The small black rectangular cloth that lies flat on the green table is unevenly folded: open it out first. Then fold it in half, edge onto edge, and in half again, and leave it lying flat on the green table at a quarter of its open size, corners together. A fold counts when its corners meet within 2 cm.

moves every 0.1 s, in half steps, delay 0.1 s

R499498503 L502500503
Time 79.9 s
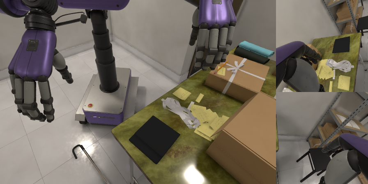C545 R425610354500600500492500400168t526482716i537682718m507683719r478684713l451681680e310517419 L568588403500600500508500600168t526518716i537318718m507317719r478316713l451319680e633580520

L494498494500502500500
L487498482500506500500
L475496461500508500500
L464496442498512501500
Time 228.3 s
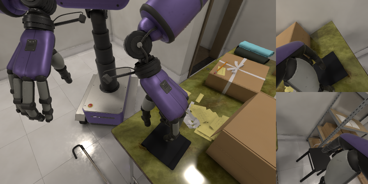C545 R424610354500600500492500400168t526481716i537682718m507683719r478684713l451681680e309516419 L524634333497600502423496564041t533465719i537372720m510424630r483429617l463432605e580493422

Lt502484499
hold
Lt501493500
hold
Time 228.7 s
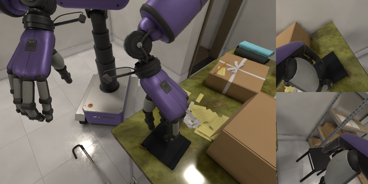C545 R424610354500600500492500400168t526481716i537682718m507683719r478684713l451681680e309516419 L524634333497600502423496564020t536444718i537372720m510424630r483429617l463432605e580493422

hold
hold
L501502502
L501508502499500498500
L503516501496500498500
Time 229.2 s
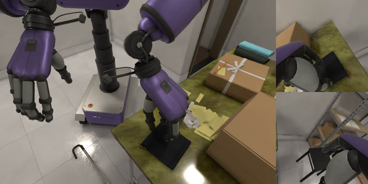C545 R424610354500600500492500400168t526481716i537682718m507683719r478684713l451681680e309516419 L524634333497600502423496564018t536442719i537372720m510424630r483429617l463432605e580493422

L503520501495500496500
L502522503
L501520502
L501518502499500498500
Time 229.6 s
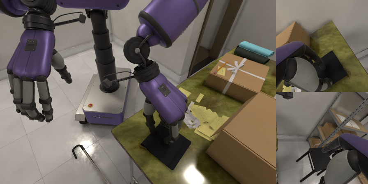C545 R424610354500600500492500400168t526481716i537682718m507683719r478684713l451681680e309516419 L525639333499600500423499564018t536442719i537372720m510424630r483429617l463432605e578495420

L501512502
hold
hold
hold
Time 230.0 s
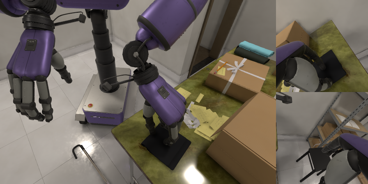C545 R424610354500600500492500400168t526481716i537682718m507683719r478684713l451681680e309516419 L525641332500600500423501564017t536442718i536373719m510424630r483429617l463432605e577496419

Lt500510499
Lt500511500
Lt499513500
Lt498516500
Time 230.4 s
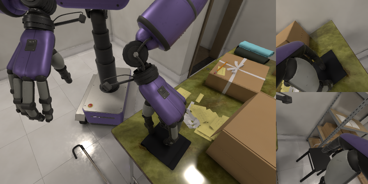C545 R424610354500600500492500400168t526481716i537682718m507683719r478684713l451681680e309516419 L525641332501600499423501564025t536450718i536373719m510424630r483429617l463432605e577496419

L500504504t498516500
Lt498516500
hold
Lt500505500
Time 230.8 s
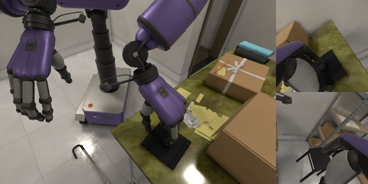C545 R424610354500600500492500400168t526481716i537682718m507683719r478684713l451681680e309516419 L525641332501600499423501564044t534469718i536373719m510424630r483429617l463432605e576496419

hold
hold
L502492503
L502478503
L508462498501500502500e503502501
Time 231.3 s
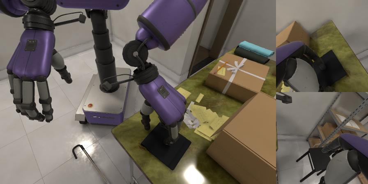C545 R424610354500600500492500400168t526481716i537682718m507683719r478684713l451681680e309516419 L525640333501600499423501564047t534472718i537373720m510424630r483429617l463432605e577496419

L514454489499500503500
L529466478496500505500
L538484470494500506500
L538496473494500506500
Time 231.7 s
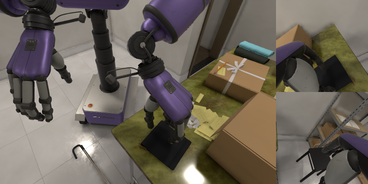C545 R424609354500600500492500400168t526481716i537682718m507683719r478684713l451681680e309516419 L529633329498600498423500564047t534472718i537372720m510424630r483429617l463432605e581493423

L528498481494500506500
L515496494
hold
L499498503
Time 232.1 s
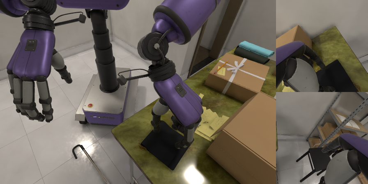C545 R424610354500600500492500400168t526481716i537682718m507683719r478684713l451681680e309516419 L534633325495600495423499564047t534472718i537372720m510424630r483429617l463432605e587494426

hold
Lt501485500m500505499
Lt500489502m500499506
Lt500489501m499498506
